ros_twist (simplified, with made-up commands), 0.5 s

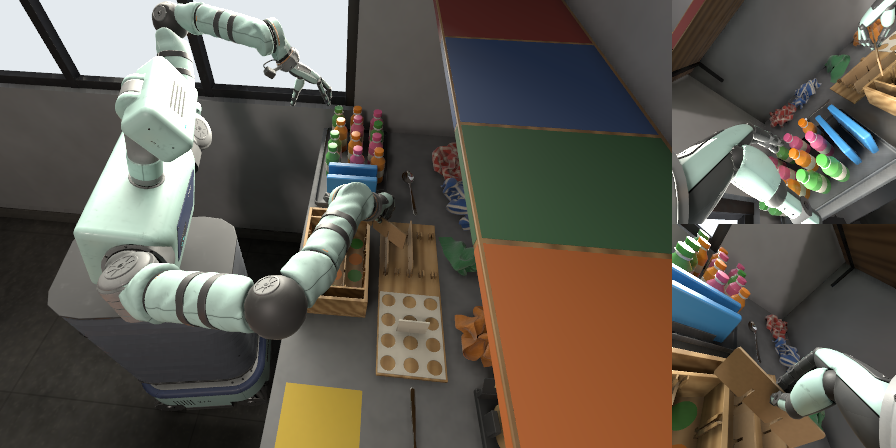R 611 -1 937, 13 9 -99, 76 62 16, 0, tips 13 34 103, 17 43 105, 4 44 105. L 446 341 1052, 0 0 -100, -100 0 0, 81, tips 13 10 103, 18 -89 104, 3 -90 105. Base. Camera 455 -589 1645, 5 63 -77, 100 -6 1

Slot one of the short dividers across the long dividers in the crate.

right_twist: {linear: {x: -0.090, y: 0.013, z: -0.003}, angular: {x: -0.02, y: 0.03, z: 0.62}}
right_gripper: {position: 0.001}
right_thumb: {thumb_x: 0.000, thumb_y: 0.000, thumb_z: 0.000}
right_index: {index_x: 0.000, index_y: 0.000, index_z: 0.000}
right_middle: {middle_x: 0.000, middle_y: 0.000, middle_z: 0.000}
left_twist: {linear: {x: 0.000, y: -0.001, z: 0.000}, angular: {x: 0.00, y: 0.00, z: 0.00}}
left_gripper: {position: 0.081}
left_thumb: {thumb_x: 0.000, thumb_y: 0.000, thumb_z: 0.000}
left_index: {index_x: 0.000, index_y: 0.000, index_z: 0.000}
left_middle: {middle_x: 0.000, middle_y: 0.000, middle_z: 0.000}
cmd_vel: {linear: {x: 0.000, y: 0.000}, angular: {z: 0.000}}
